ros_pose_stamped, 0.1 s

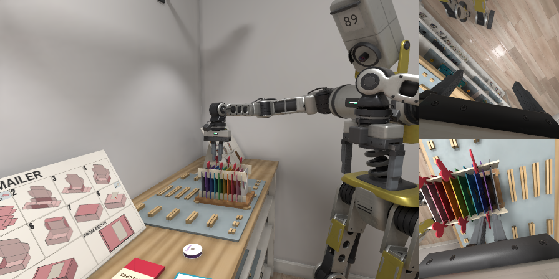R 496 -348 169, 7 9 -99, 81 -59 0, 16. L 320 240 252, 0 0 -100, 0 100 0, 110. Base. Camera 807 680 441, -26 -95 -17, -96 27 -2
right_pose: {position: {x: 0.4963, y: -0.3480, z: 0.1691}, orientation: {x: -0.889, y: -0.454, z: -0.049, w: 0.025}}
right_gripper: {position: 0.0158}
left_pose: {position: {x: 0.3198, y: 0.2402, z: 0.2520}, orientation: {x: 0.000, y: 1.000, z: 0.000, w: 0.001}}
left_gripper: {position: 0.1100}
base: {forward: 0.0000, left: 0.0000, turn_left: 0.000}

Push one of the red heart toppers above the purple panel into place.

right_pose: {position: {x: 0.4963, y: -0.3480, z: 0.1692}, orientation: {x: -0.890, y: -0.454, z: -0.049, w: 0.025}}
right_gripper: {position: 0.0000}
base: {forward: 0.0001, left: 0.0000, turn_left: 0.000}
